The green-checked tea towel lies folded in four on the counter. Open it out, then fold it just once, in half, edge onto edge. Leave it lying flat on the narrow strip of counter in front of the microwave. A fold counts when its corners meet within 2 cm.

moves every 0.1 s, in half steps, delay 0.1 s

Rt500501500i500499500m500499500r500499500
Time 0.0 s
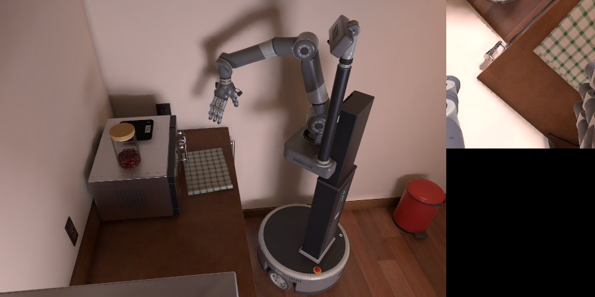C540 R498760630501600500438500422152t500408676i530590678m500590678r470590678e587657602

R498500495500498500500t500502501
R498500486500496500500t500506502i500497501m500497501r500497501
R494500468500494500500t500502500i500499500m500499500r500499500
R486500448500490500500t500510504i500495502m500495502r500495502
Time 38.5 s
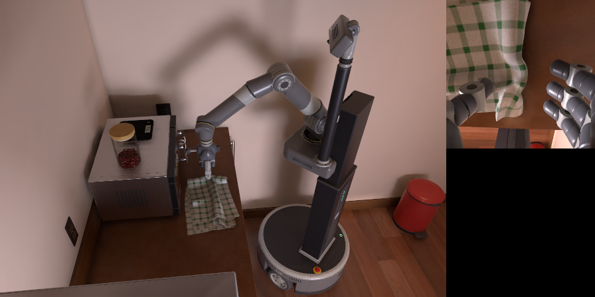C540 R473800560499600499489501599069t500453676i530545678m500545678r470545678e557676569

R505468487501496498500
R506470480501494498500
R508474472500490500500
R508474466500486500500
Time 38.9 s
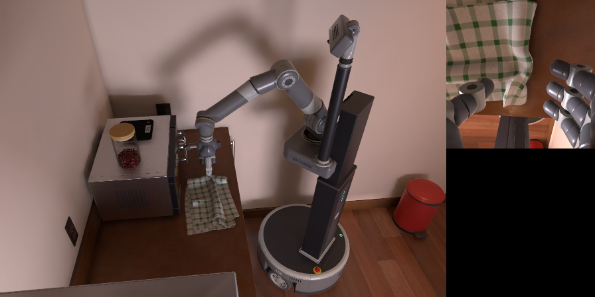C540 R474793558499600499487500599069t500453676i530545678m500545678r470545678e561674569

R508472459500482500500
R509472453500478500500
R510476446500476500500
R508478446500476500500
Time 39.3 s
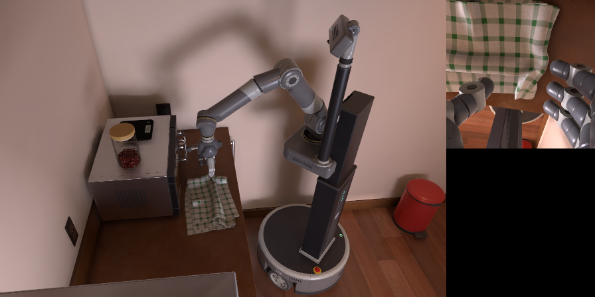C540 R476786548499600499473500596069t500453676i530545678m500545678r470545678e564672568

R509478448501476498500
R511480449499476497500
R510480451498478499500
R510482454500478500500
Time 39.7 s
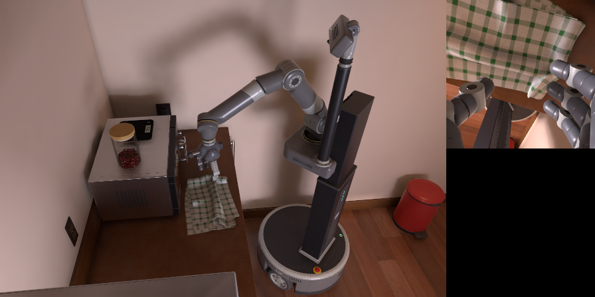C540 R478781536500600499456500590069t500453676i530545678m500545678r470545678e565672565

R509484457500480500500
R509490462500484500500
R505492473500490500500
R503494486500494500500
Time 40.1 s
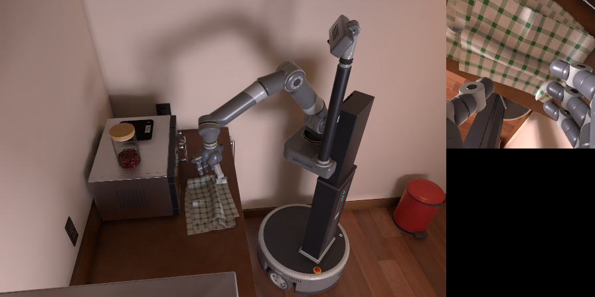C540 R479778526500600499443500582069t500453676i530545678m500545678r470545678e565673563

R501496494
hold
hold
hold
Rt500497501i500505501m500503501r500505501
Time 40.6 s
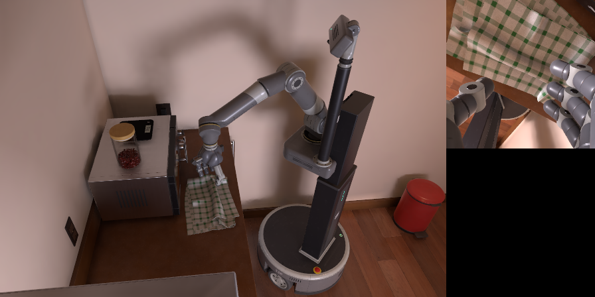C540 R480777524500600499441500580069t500453676i530545678m500545678r470545678e565673562

Rt500487504i500519501m500513503r500521502
Rt500470504i500553495m500529503r500546499
Rt500460500i500562486m500537500r500569482
R500500500t500467497i500550484m500532497r500551482
Ri500527486r500533481
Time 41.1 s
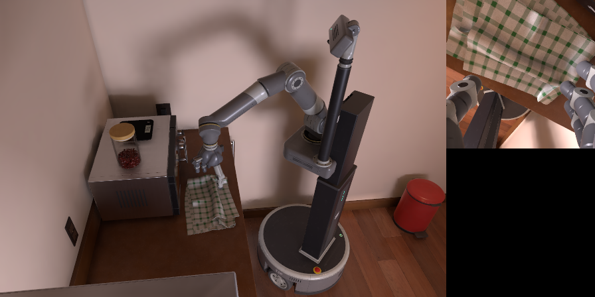C540 R480777524500600499441500581120t500428680i530591676m500572682r470589678e565673562

Rt500491497i500514491r500514489
Ri500510492r500509493
Ri500508494
R502500501498498499500t500499499
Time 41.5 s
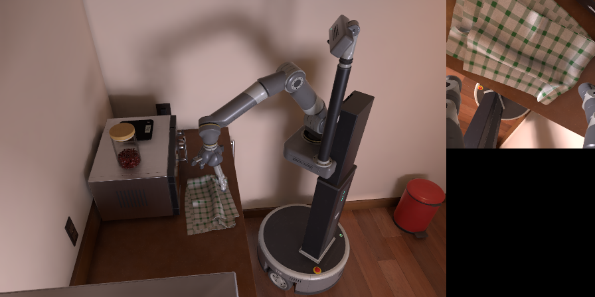C540 R480777524500600499441500581152t500409677i530620661m500590678r470623659e565673562

R503500499498494499500
R506500497499490502500t500501500m500499500
R511502492499486502500t500505502i500498502m500492503r500498502
R517502489500480500500t500505500i500499500m500496500r500500499
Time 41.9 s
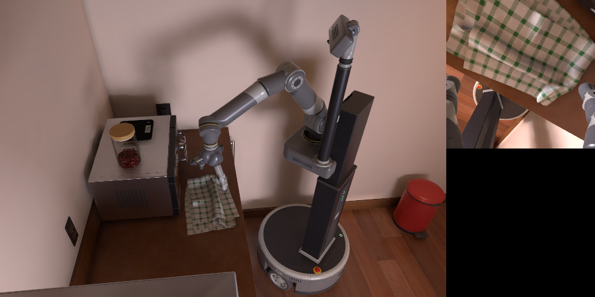C540 R480777523499600498437501578152t500408676i530625657m500590678r470625657e566673563

R518504487500474500500m500497499
R520504483500470500500t500507499i500501499m500495498r500501499
R523504482500468500500t500502501i500503498m500497501r500502498
R523506482500466500500t500501499i500505496m500499499r500504496
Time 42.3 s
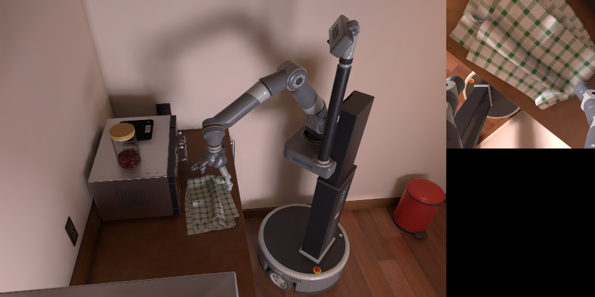C540 R484778520499600498424501565145t500414676i530620661m500583679r470621660e567672563

R523506482500464500500t500507499m500496499
R523506482500464500500t500510499m500491499
R523508482501464498500t500510500m500489500
R522508484501464498500t500508500m500488500
